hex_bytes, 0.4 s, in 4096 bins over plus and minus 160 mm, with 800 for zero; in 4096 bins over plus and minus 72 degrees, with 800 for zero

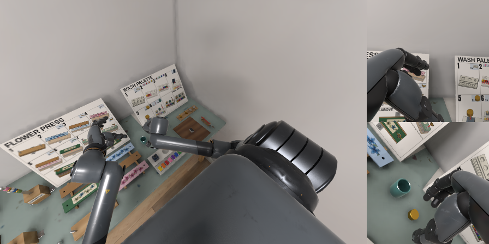R -174 634 399, 11 98 15, -79 -1 61, 53, tips 17 11 124, 27 82 125, 6 80 125, -13 40 66. L -305 462 319, 24 65 73, 79 30 -53, 96, tips 17 13 122, 29 -106 123, 6 -107 125, -18 -107 121. Base. Camera 1534, 0 79 61, 100 0 0

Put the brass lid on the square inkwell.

70B936A797EA8F77009287FF8068018007C48018007EF801800800800800800800800800800000800800800800800800800800800800800800800800800
